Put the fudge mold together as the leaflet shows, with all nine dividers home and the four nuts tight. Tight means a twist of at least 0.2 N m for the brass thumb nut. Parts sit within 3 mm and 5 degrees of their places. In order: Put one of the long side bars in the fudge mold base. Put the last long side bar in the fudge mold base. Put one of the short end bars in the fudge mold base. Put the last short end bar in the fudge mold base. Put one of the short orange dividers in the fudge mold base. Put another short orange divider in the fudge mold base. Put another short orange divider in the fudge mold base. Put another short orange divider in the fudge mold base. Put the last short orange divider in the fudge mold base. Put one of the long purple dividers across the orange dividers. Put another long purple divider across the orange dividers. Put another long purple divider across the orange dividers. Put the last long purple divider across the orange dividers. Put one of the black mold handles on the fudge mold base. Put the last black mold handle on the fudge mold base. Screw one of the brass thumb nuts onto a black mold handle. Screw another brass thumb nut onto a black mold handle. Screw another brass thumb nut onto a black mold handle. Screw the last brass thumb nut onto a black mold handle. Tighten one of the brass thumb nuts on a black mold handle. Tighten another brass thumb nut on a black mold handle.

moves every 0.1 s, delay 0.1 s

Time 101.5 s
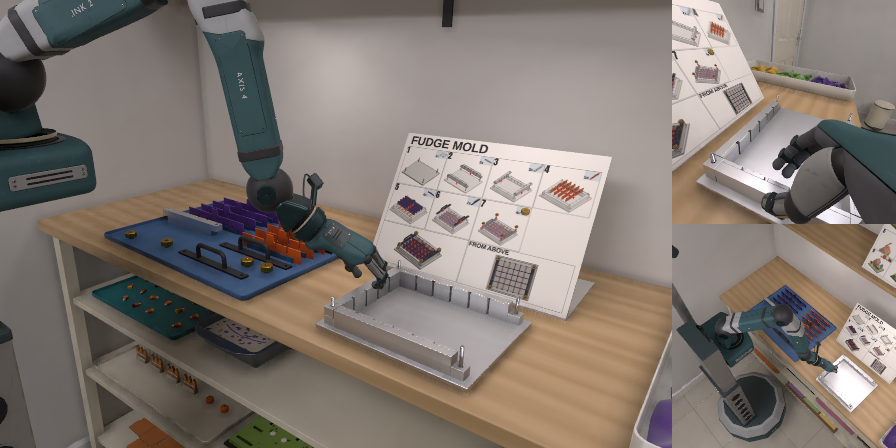C519 R513596467532583545578503438028t515525624i524568626m506569625e446469459

hold
hold
hold
hold
R497495506498497501500
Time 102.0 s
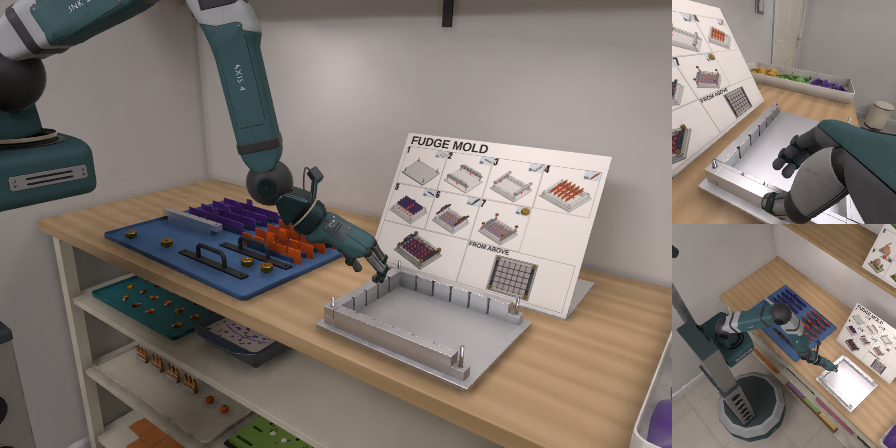C519 R513596467532583545578503438028t515525624i524568626m506569625e446469459

R494491513495492503500
R490491522490485506500
R488493530487480508500
R487495533486477509500
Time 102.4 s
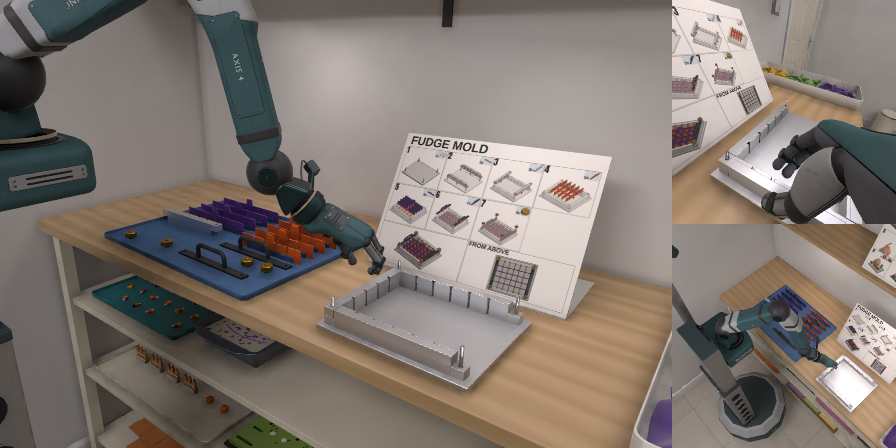C519 R511593471524588542585503447028t515525624i524568626m506569625e444465462

R487496534486476509500
R487496534486476508500t500501500
R486497533487476508500
R486498533487475507500
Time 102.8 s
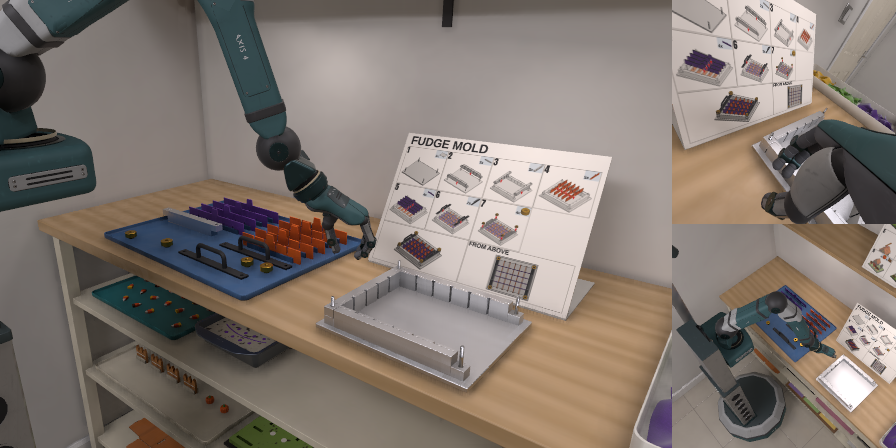C519 R503592486498597524598506481028t515525624i524568626m506569625e439459470

R485498533488475507500
R485497534489475507500
R485496535489475506500
R486497534489474506500
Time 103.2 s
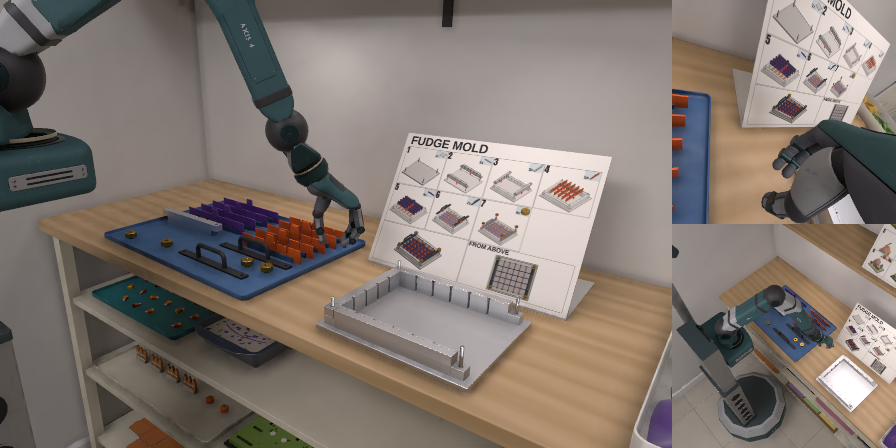C519 R497591498483599503597516516028t515526624i524568626m506569625e436458478

R485498533490474506500
R485498533490474506500
R484498532491474506500m500499500
R483499530491474506500
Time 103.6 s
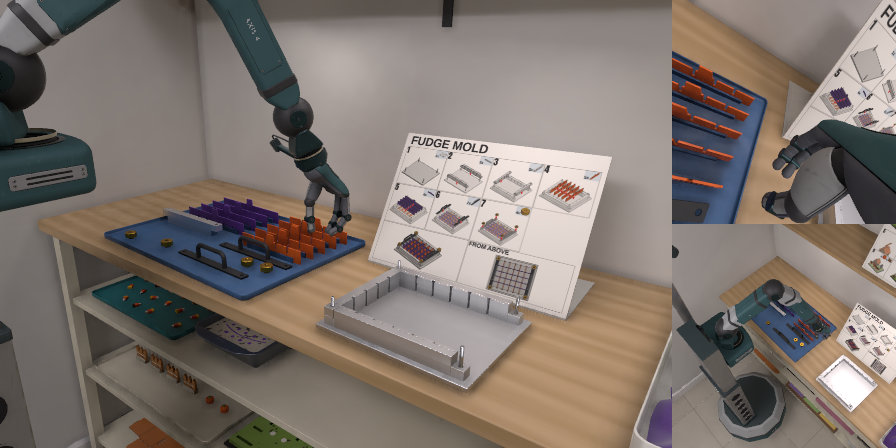C519 R491590510478596481583528548028t515526624i524568626m506569625e434458486

R483500528491474505500
R482499528492474505500
R480499528492473505500
R479499527492473506500
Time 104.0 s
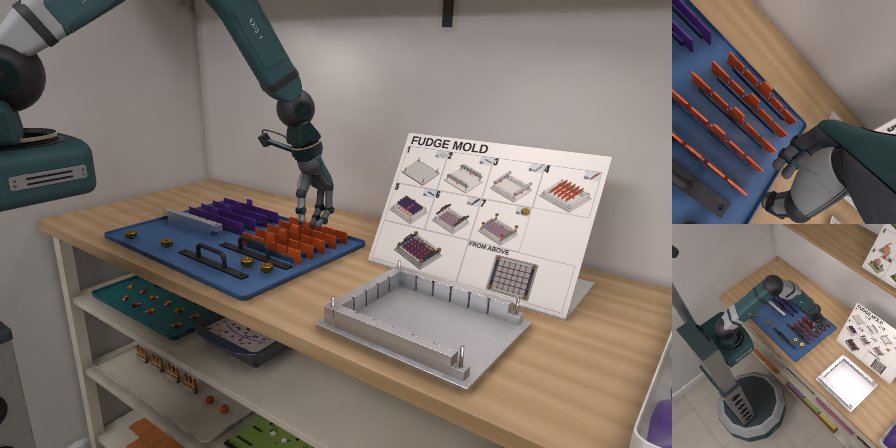C519 R483589521483590461557541571027t515526624i524568626m506568625e431460494

R480500526492473506500
R480501525493474506500
R479501524493473505500
R478501523494473506500
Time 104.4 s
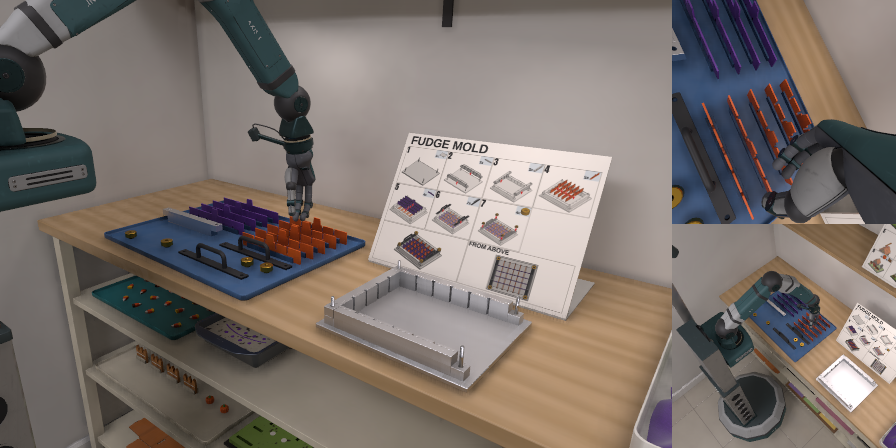C519 R475589531494584447523553582027t515526624i524568626m506568625e428462502

R478501522494473506500
R477501520494473506500
R476501519494473507500
R475501518494473507500
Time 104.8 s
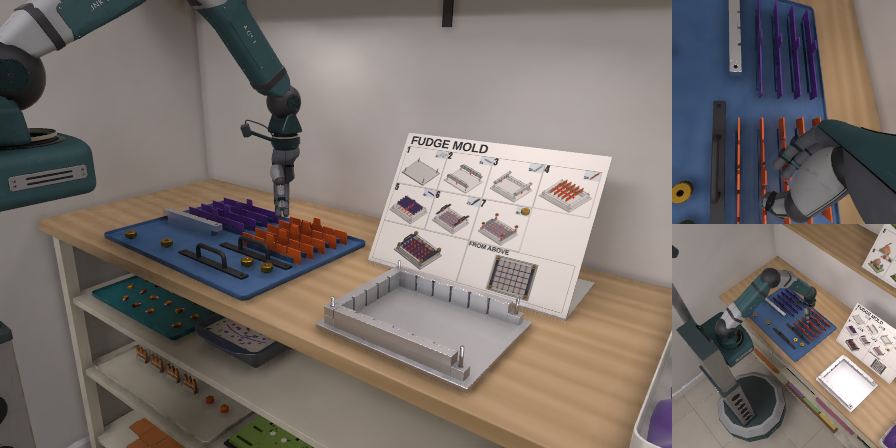C519 R466589540510579440485561578027t515526624i524568626m506568625e424465509

R476502518495474507500
R476503516495474507500
R476502515495473508500
R475502515495473508500
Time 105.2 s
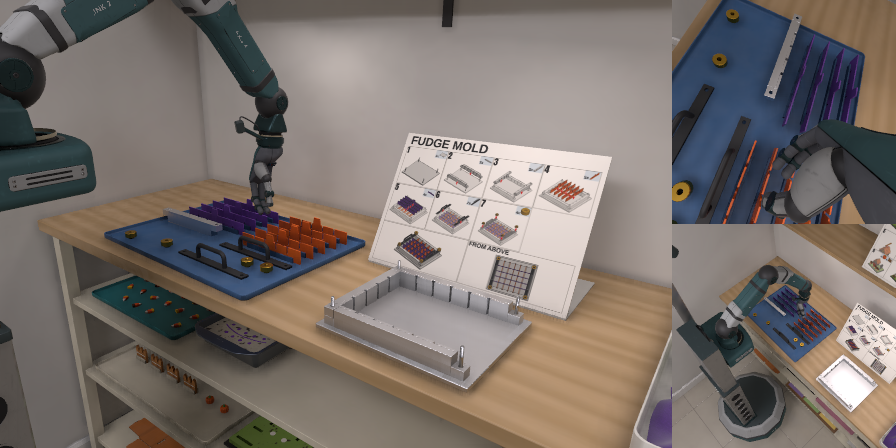C519 R457590547526577441451563561027t515526624i524568626m506568625e420469517

R474502515496473508500i500499499
R474503514496474509500
R474503513495474509500
R474503512495474510500
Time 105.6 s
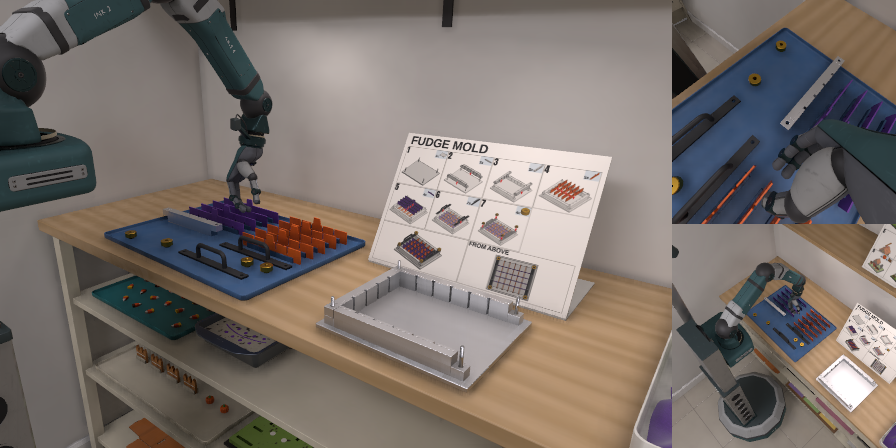C519 R446591553538577449425558532027t515526624i524567625m506568625e414472523

R474502511496474510500
R474503511496474510500
R474502513496474511500
R473503513495474511500
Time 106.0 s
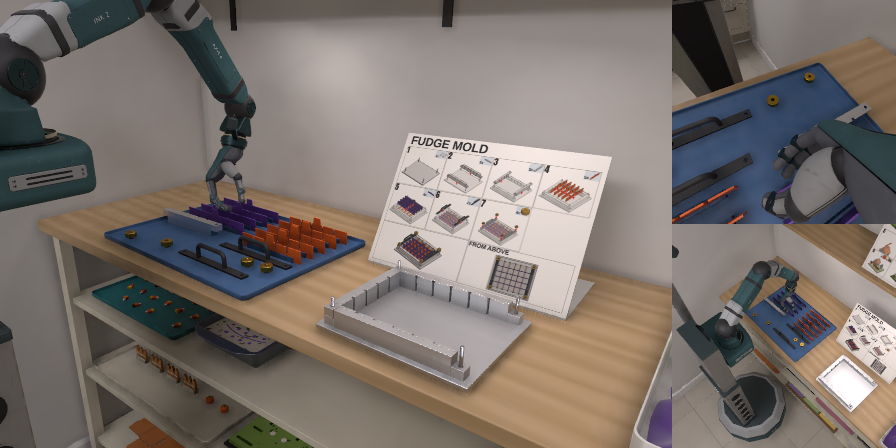C519 R435592559544580460412547497027t515526624i524567625m506568625e407476529

R473503512496475512500
R473503511496475512500
R474503512495475513500
R474503513495475513500
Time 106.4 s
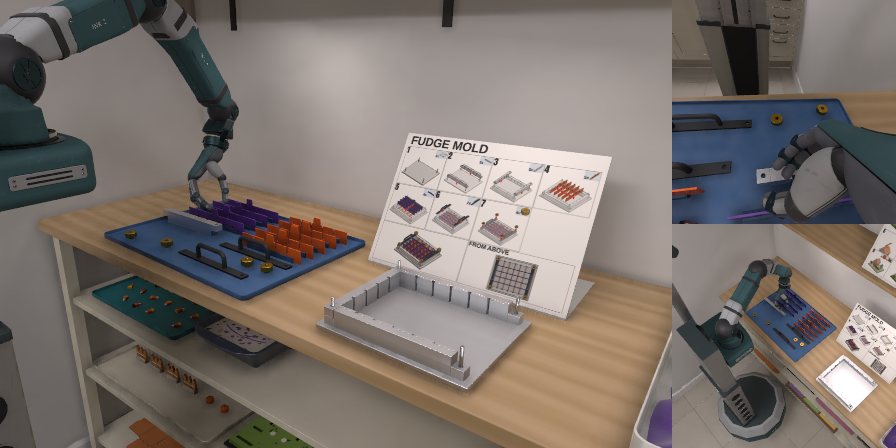C519 R423593565543586471413530461027t515526624i524567625m506568625e400481535

R473503514495476514500
R473503514495476514500
R474504514495478514500
R481506510496484511500
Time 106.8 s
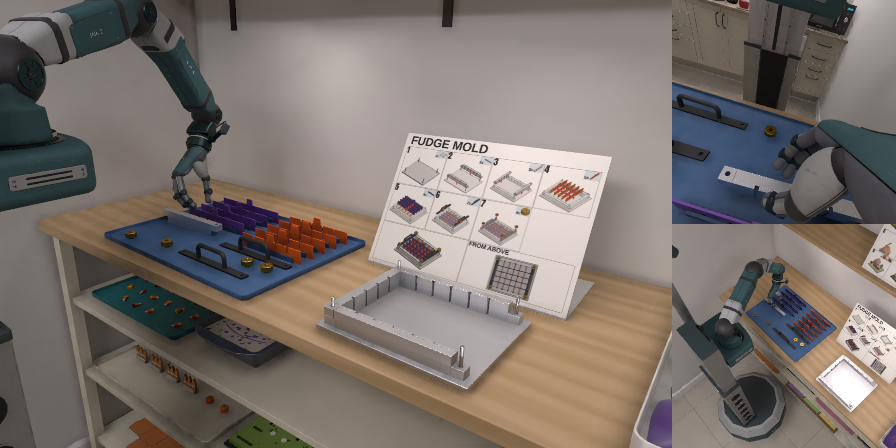C519 R411595571533592478429510431027t515526624i524567625m506568625e393489540

R490508505497491506500
R496505501499496503500
R500502500
hold
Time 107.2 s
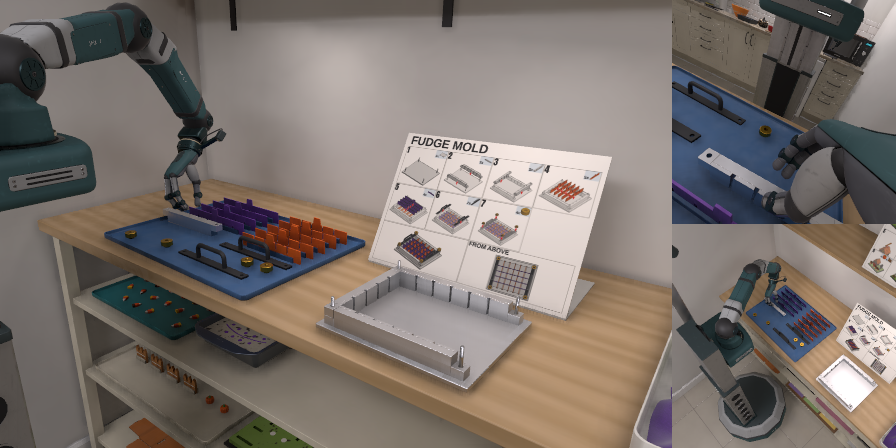C519 R407597573528594479438501422027t515526624i524567625m506568625e391493541

hold
R500500500
hold
R500503499
R500509499
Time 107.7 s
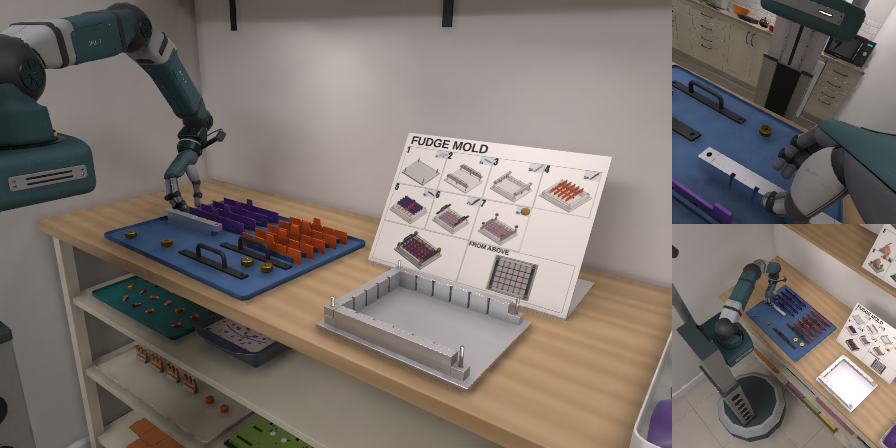C519 R407598573528594479437501422027t515526624i524567625m506568625e391493541

R500514499
R500514500
R500513499
R500511499
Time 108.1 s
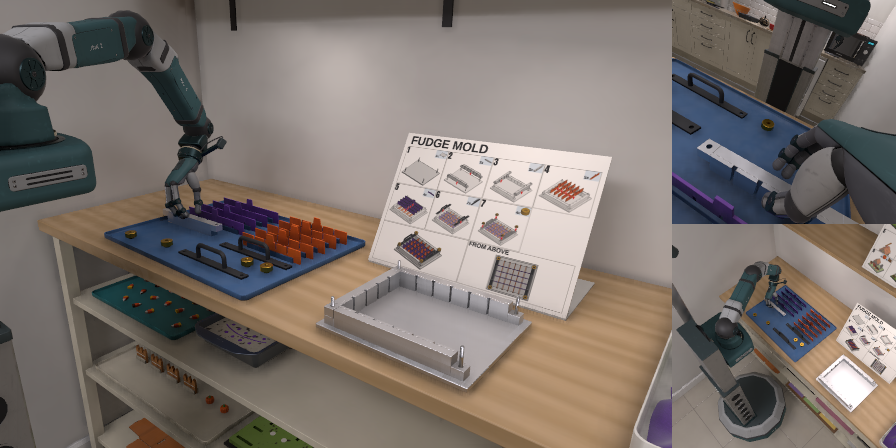C519 R407603573528594479437501422027t515526624i524567625m506568625e392498542

R500509499t500505500i500496500m500495500
R501505500
Rt500505500m500495500
Rt500505500i500496500m500499500
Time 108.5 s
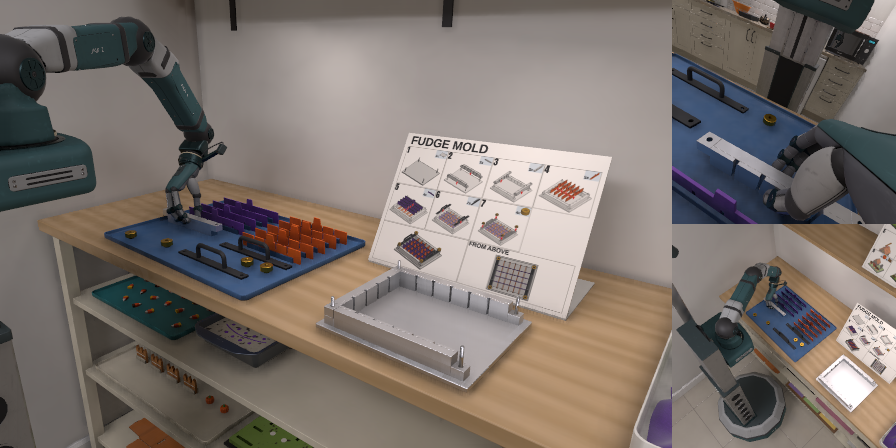C519 R407606573528594479437501422018t515530625i524564625m506564626e392500542

Rt500505500i500501500
R500500500t501505499i500499500m500497499
Rt502514495i499494498m500491497
Rt503523490i498488496m499487494
Rt503525490i498487496m499486494
R500495499t503525490i498487496m499486494
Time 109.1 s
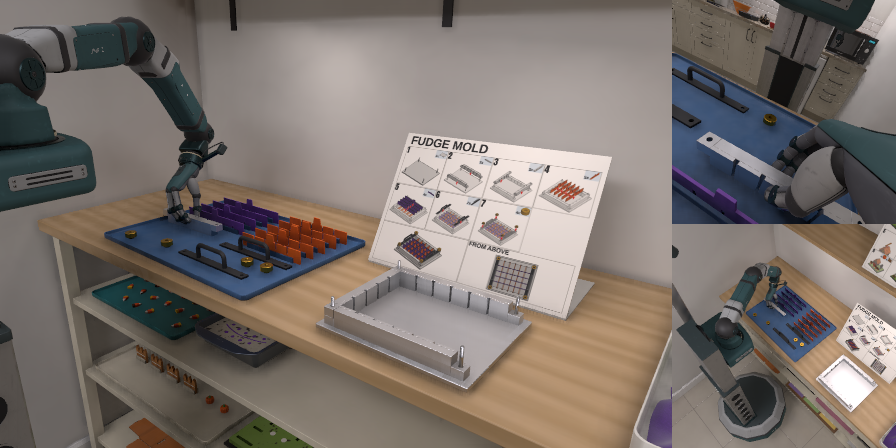C519 R407606573528594479437501422015t515533624i523563625m506563625e392500542

R500488499
R500480500
R500474500
R499474500
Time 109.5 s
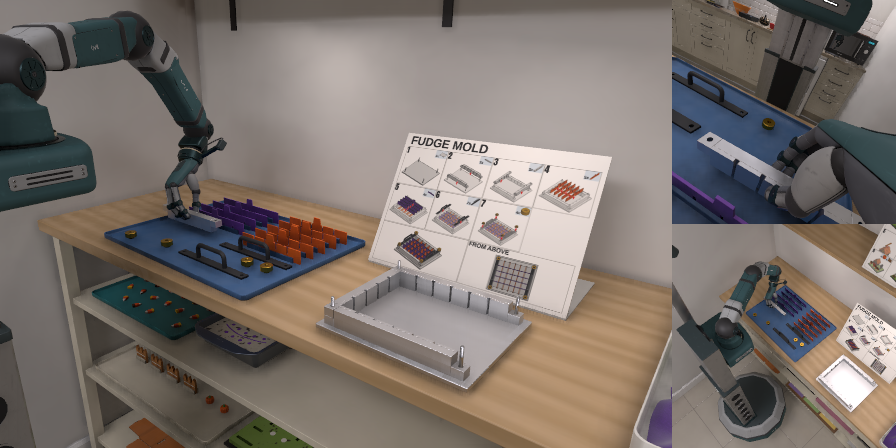C519 R407601573528594479437502422014t515533624i523562625m507562625e392494541

R500480500
R503485497500502499500
R508484492501506496500
R514483485502512493500
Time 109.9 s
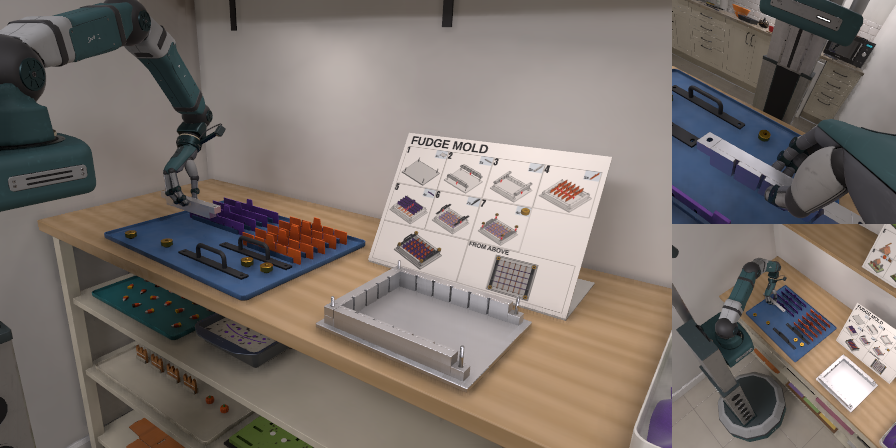C519 R408593572529593479436503423014t515533624i523562625m507562625e392487539

R521486479503517490500
R527491475504521489500
R531494472504524488500
R532495470504526488500
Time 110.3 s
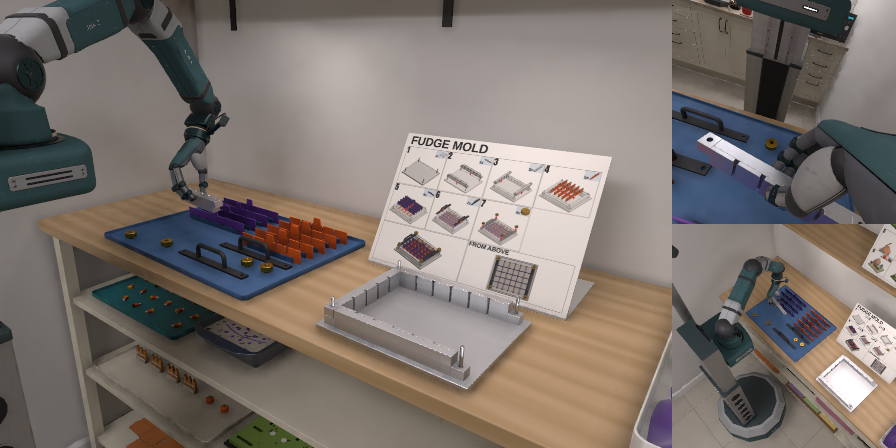C519 R417588563537590475420517443014t515533624i523562625m507562625e399476533

R532496471504526488500
R531497472503526488500
R529498473503527488500
R528498473502527489500
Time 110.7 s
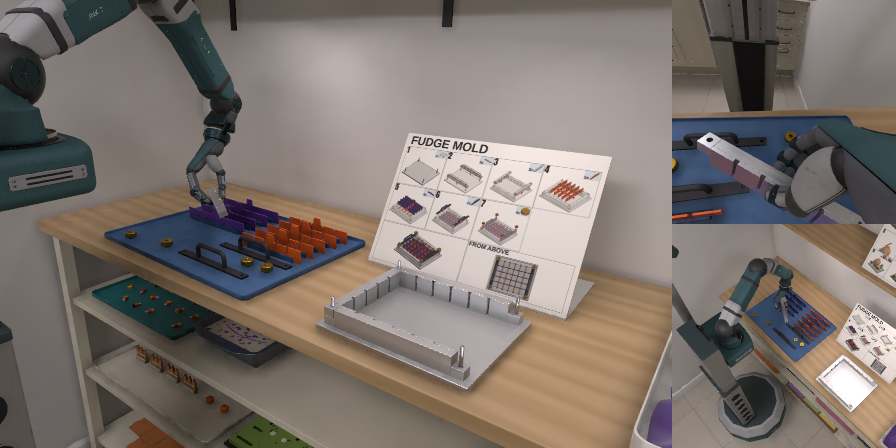C519 R430587552540585466409532473014t515533624i523562625m507562625e406470526

R527497473502527489500
R528497473502527489500
R529498474503527490500
R529498474502527490500
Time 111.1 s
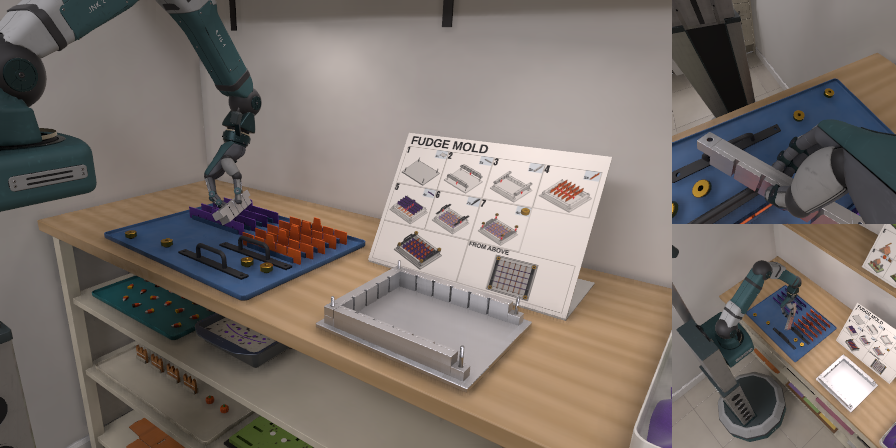C519 R443586538537580452414549515014t515533624i523562625m507562625e416464515

R529498475502528490500
R528498476502528491500
R528498476502527491500
R528499476502527491500
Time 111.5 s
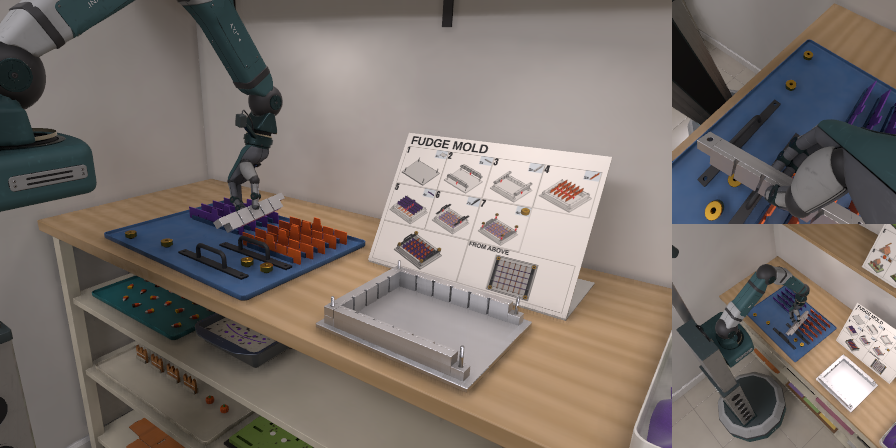C519 R455586527525577441434558548014t515533624i523562625m507562625e423461506

R529499475502528491500t502525490
R530498474502528492500
R531499475502528492500
R531499475502528492500
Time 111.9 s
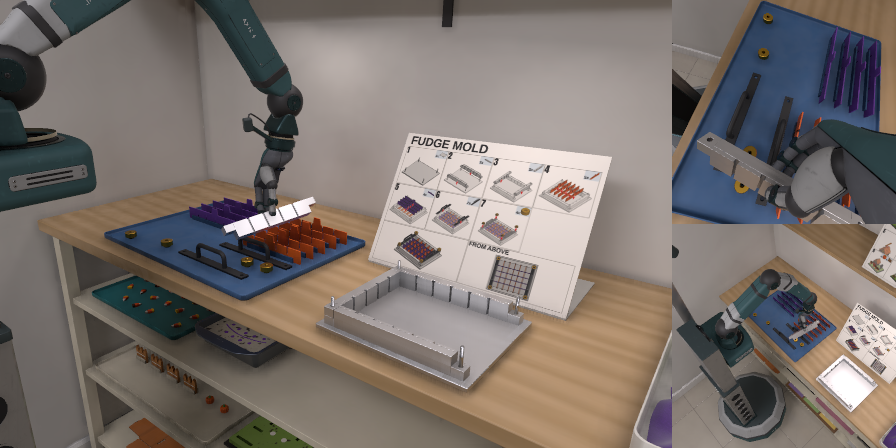C519 R468586515509576436466563570014t515533624i523562625m507562625e430460497

R530498475502528492500
R530497473503528492500
R531497472503527492500
R531497471503527492500
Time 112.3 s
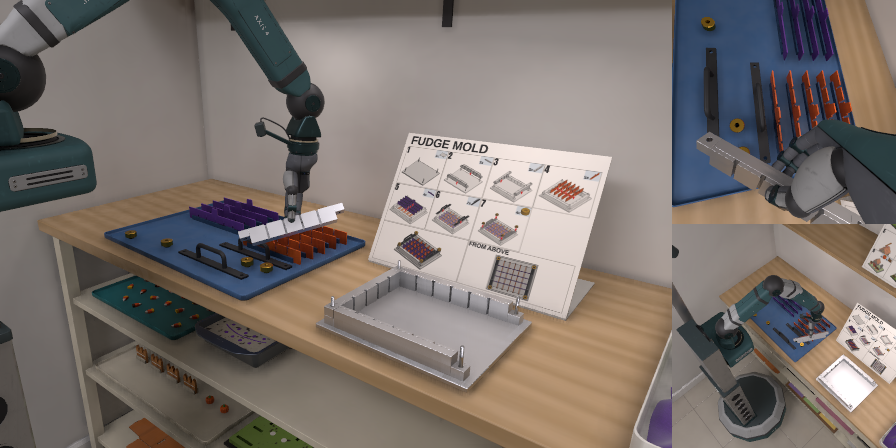C519 R480585504492579439505562578014t515533624i523562625m507562625e434460488

R531497470503528492500
R531497470503528492500
R531497470504528492500
R532497470504528492500
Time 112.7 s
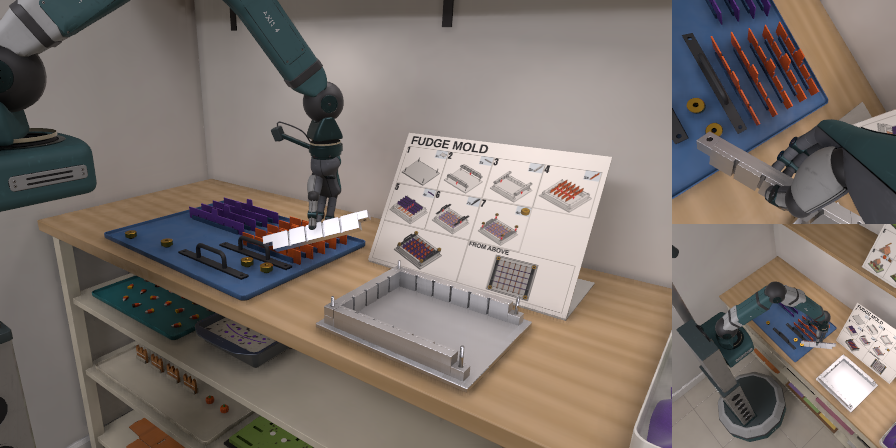C519 R493585492477583449543556571014t515533624i523562625m507562625e438460478

R532497469504527492500
R531497468504527492500
R531497467505527492500
R531497466505527492500
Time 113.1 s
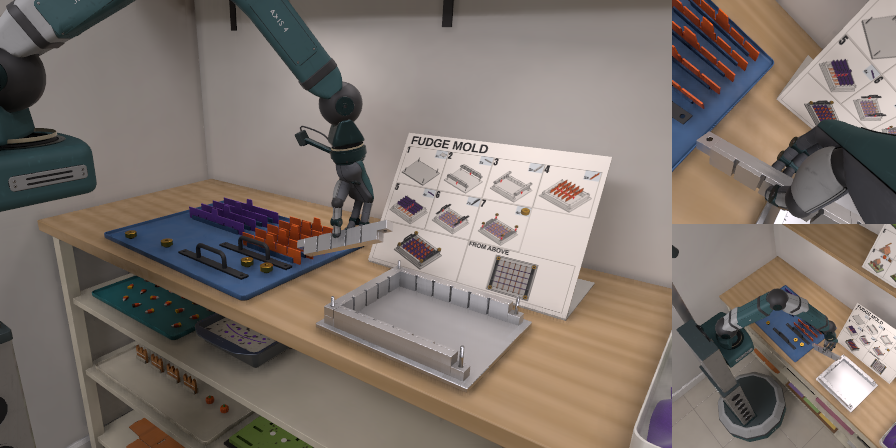C519 R506584480469589466574545550014t515533624i523562625m507562625e441462470

R533497465506528491500
R533497464506528491500
R533497464506527491500
R534497464507526490500
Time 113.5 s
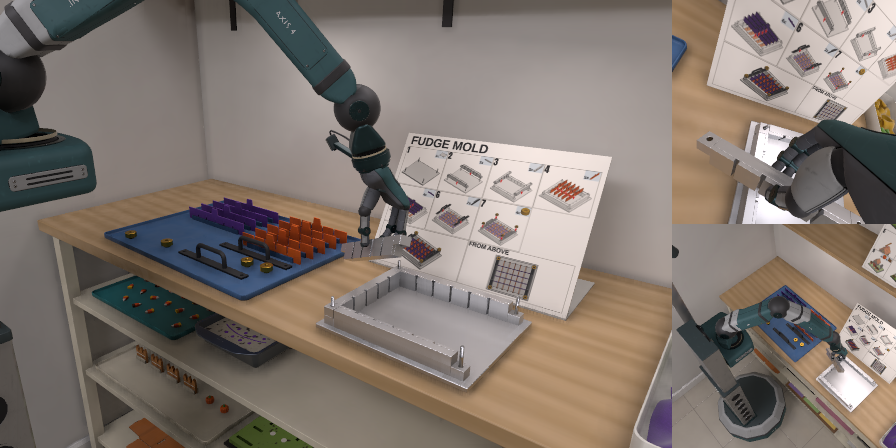C519 R519584467470594487593532519014t515533624i523562625m507562625e444466461

R535498465507526490500
R535498464508526490500
R534497463508526489500
R534496462509526488500
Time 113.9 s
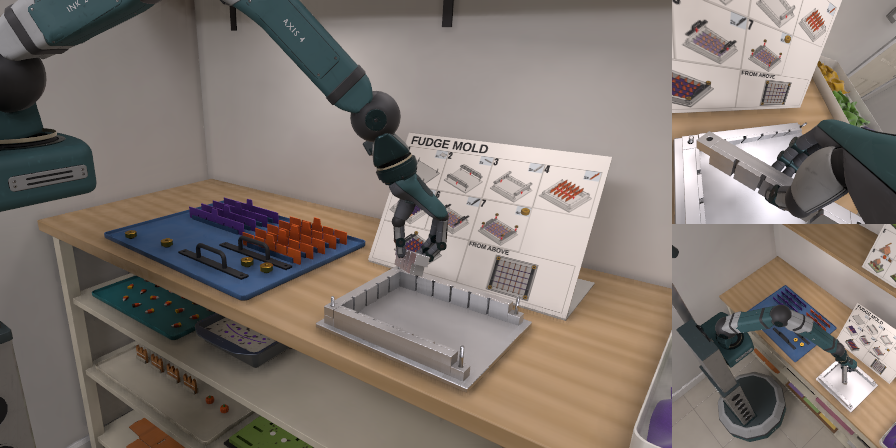C519 R533583455480598505597521490014t515533624i523562625m507562625e447470456

R533497463510525488500
R533499463510524488500
R533501463510523488500
R530504466509521489500
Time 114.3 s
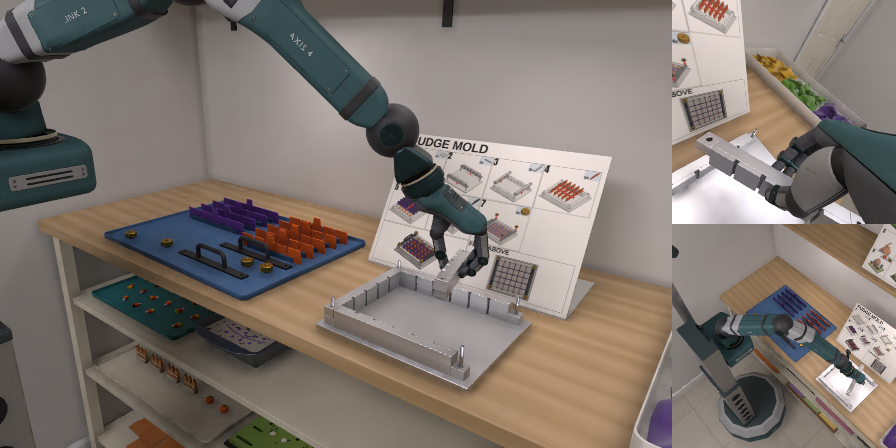C519 R550583438504597524588508453014t515533624i523562625m507562625e450480447

R524508473508516490500
R515512482505510493500
R506514492502505497500
R501512498
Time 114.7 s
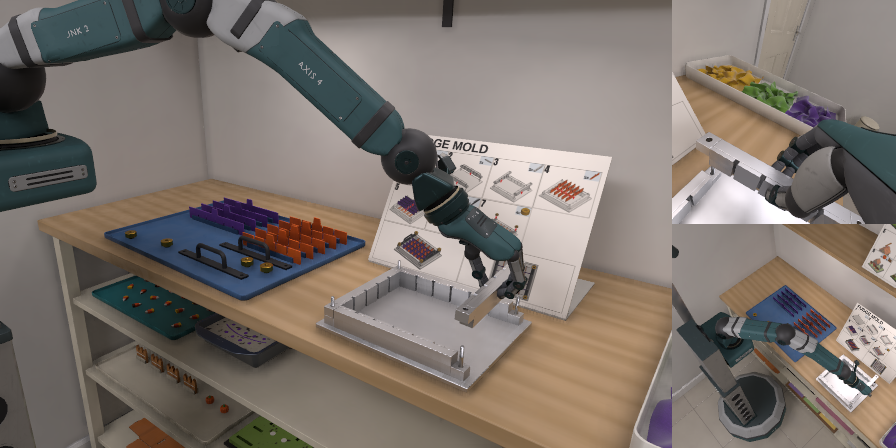C519 R559587429520593531577505436014t515533624i523562625m507562625e453489443

R500508500
R500503500
hold
hold
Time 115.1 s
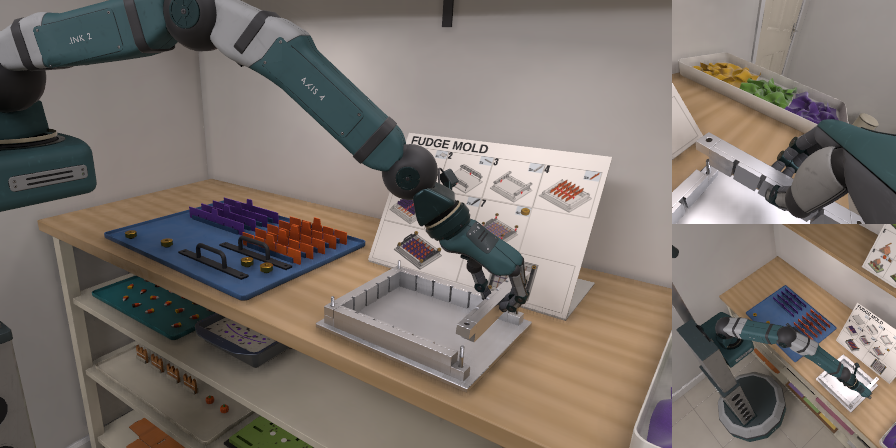C519 R559590429521593531577505436014t515533624i523562625m507562625e453491443

R499500501500500499500
R498502501
R498507502
R499509501501501500500
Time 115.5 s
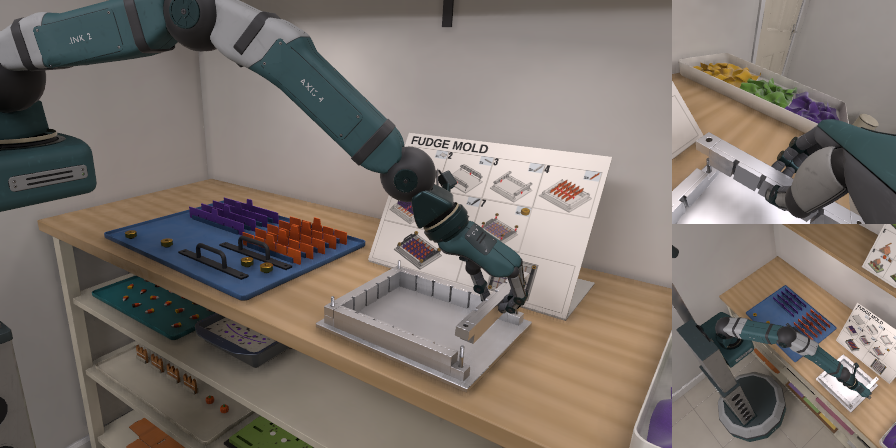C519 R559591429521593531577504436014t515533624i523562625m507562625e453491443

R500508501
R500504500
R499502500
hold
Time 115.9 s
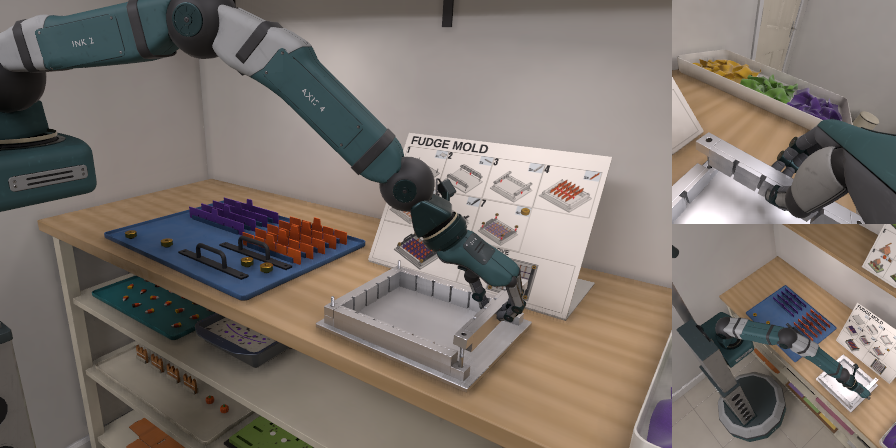C519 R559594429521592532576505435014t514533624i523562625m507562625e454493443

hold
hold
R500501500
R500503499
R500505500
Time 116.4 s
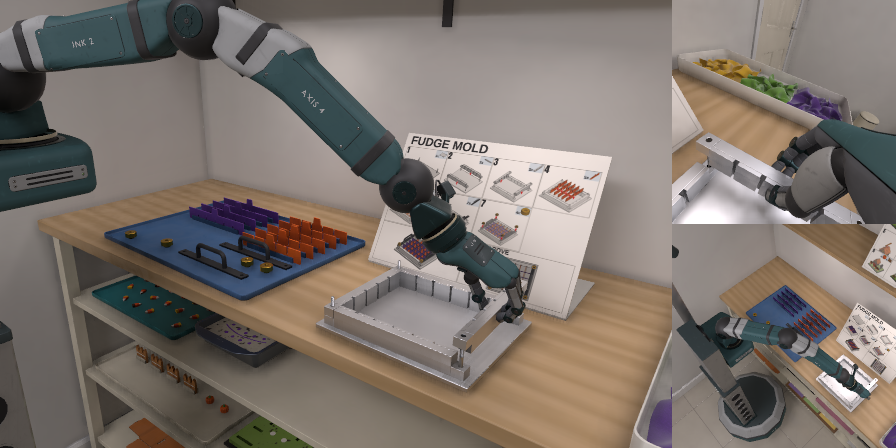C519 R559595429521592532576505435014t514533624i523562625m507562625e454494443

R500504500
R500504500
R500504500
hold
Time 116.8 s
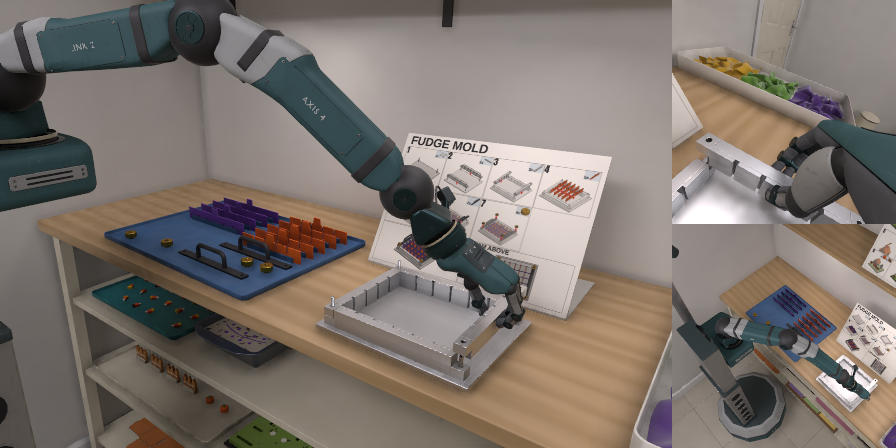C519 R559598429521592532576505435014t514533624i523562625m507562625e454496443

hold
hold
R500501501499499499500
R500503501498498498500
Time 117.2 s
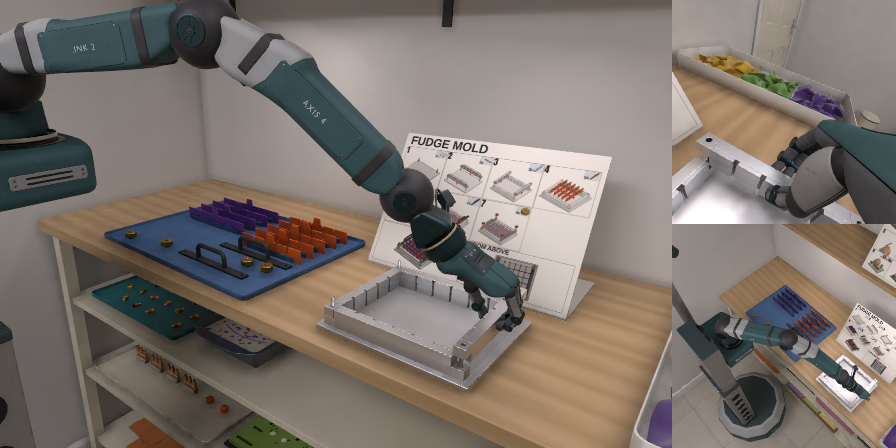C519 R559598429522592532576505436014t514533624i523562625m507562625e455497443

R500504501497497497500
R500502501498498497500
R500502501499499498500
hold
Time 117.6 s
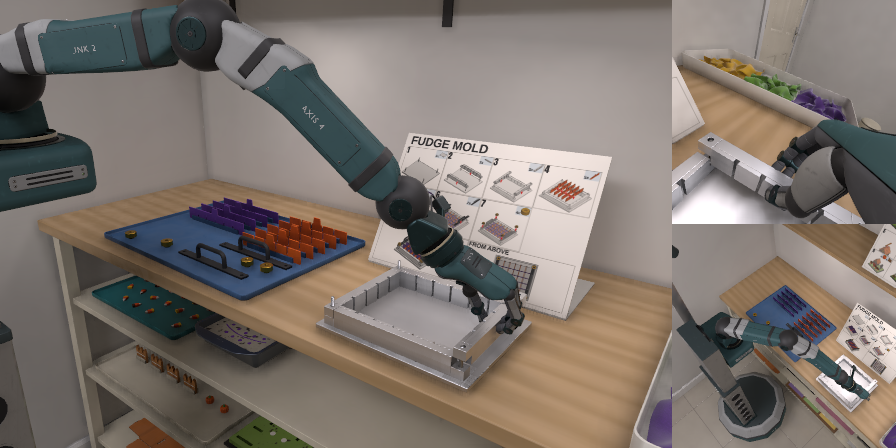C519 R559600429524592530578500438014t515533624i523562625m507562625e455498443

R500501500
hold
R499500500
R498500501
R497500500
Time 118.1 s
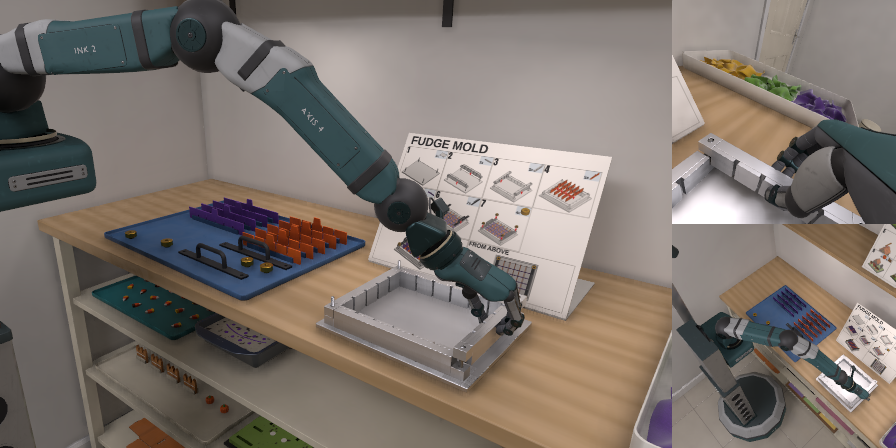C519 R559601429524592529578499438014t515533624i523562625m507562625e455498443

hold
R499498499
R500499499
R501499499
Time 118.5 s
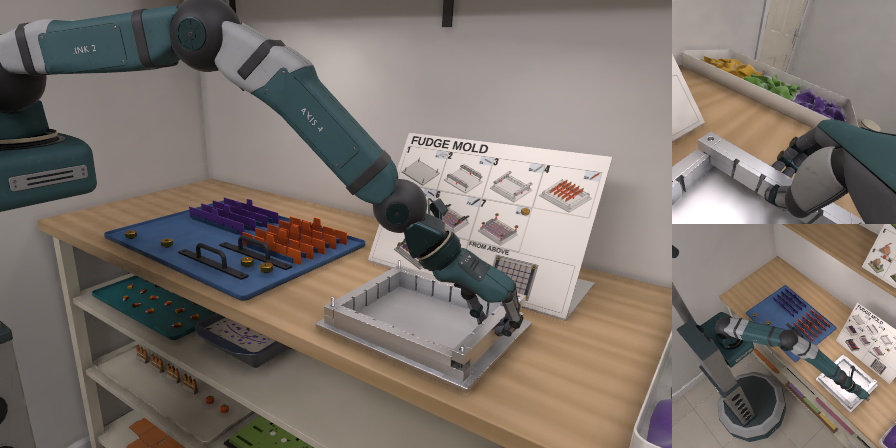C519 R559601429524592529578499438014t515533624i523562625m507562625e455498443

R501499500
R500499501
R500500502
R499500502
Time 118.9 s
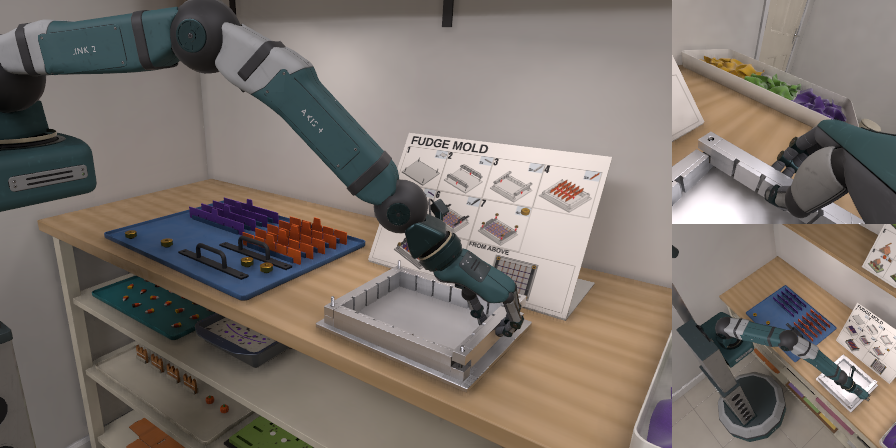C519 R559601429524592530578499438014t515533624i523562625m507562625e455498443

R499499501
R499498500
hold
hold
R500499500
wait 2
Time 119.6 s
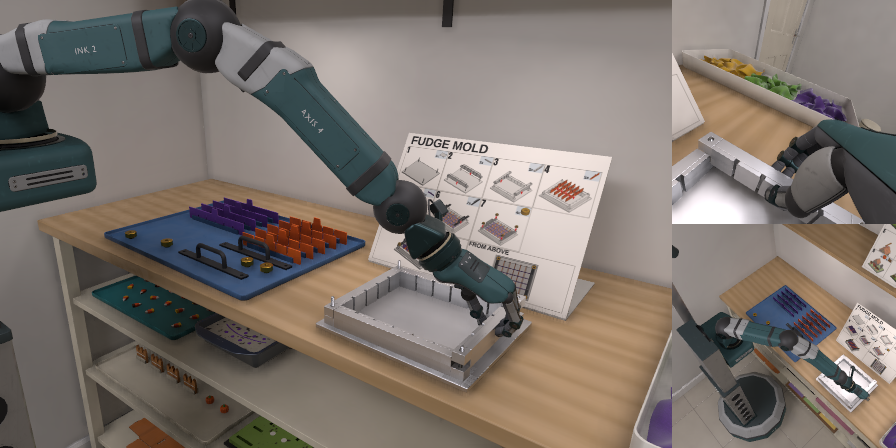C519 R559601429524592529578499438014t515533624i523562625m507562625e455498443

R499499501499499500500
hold
R500499501499499499500
R501499501
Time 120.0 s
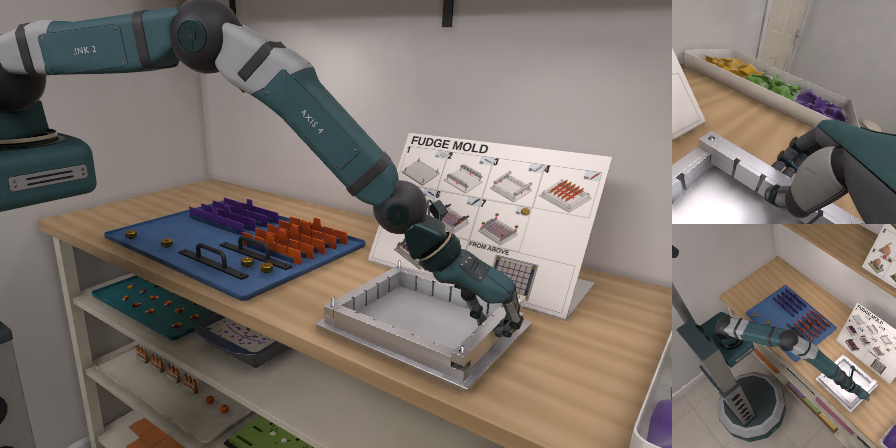C519 R559601429524593529579499439014t515533624i523562625m507562625e455498443

R501499500t501524490i499487495
R500499499
R500499498
R499500499
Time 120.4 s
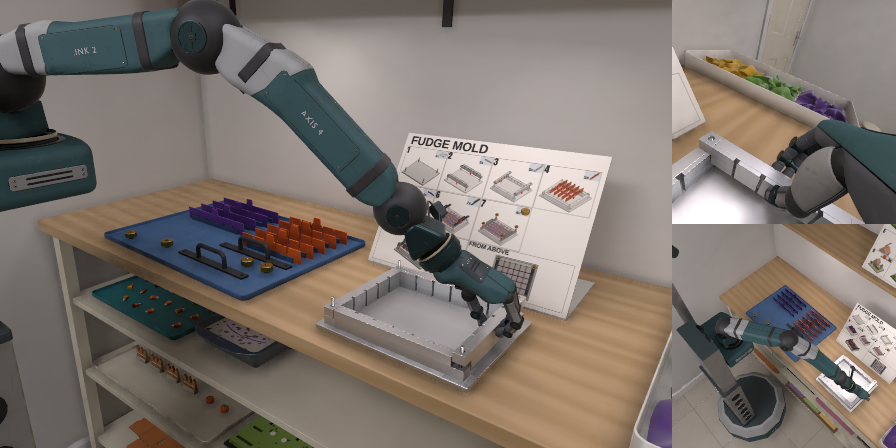C519 R559602429524593529579498439014t515532624i524562625m507561625e455498443

Rt501526490i498489496
R499500501
R499499502
R499499503
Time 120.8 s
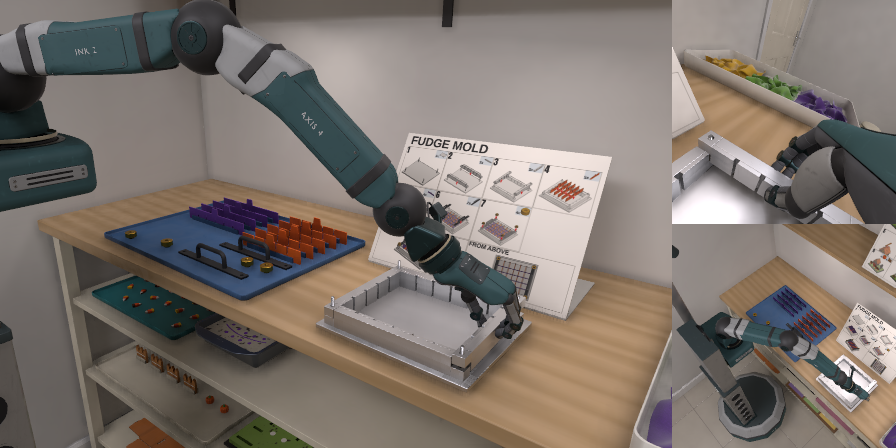C519 R559602429525593529579498439014t515532624i523562625m507561625e455499443

R501499502
R501499501
R501499499
R501498499
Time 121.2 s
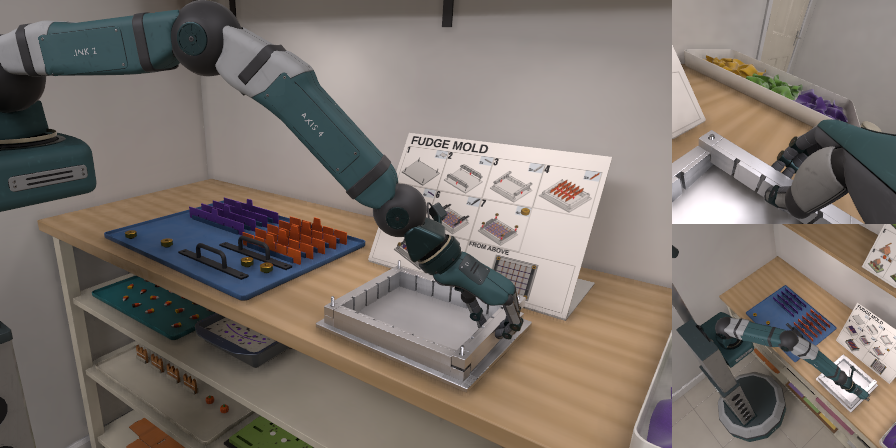C519 R559602429524593529579498439014t515532624i523562625m507561625e455499443

R500498499
R499498499
R499498500
hold
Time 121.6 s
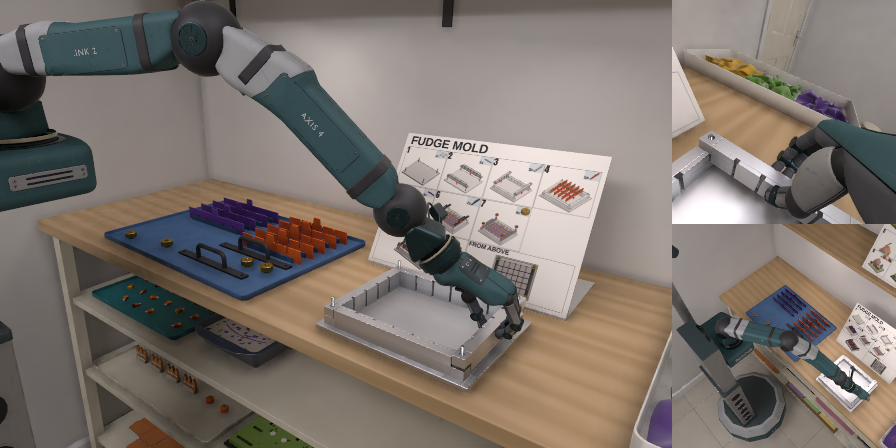C519 R559602429525593529579498439014t515532624i523562625m507561625e455499443

R500499501
hold
hold
hold
R500503500500499502500
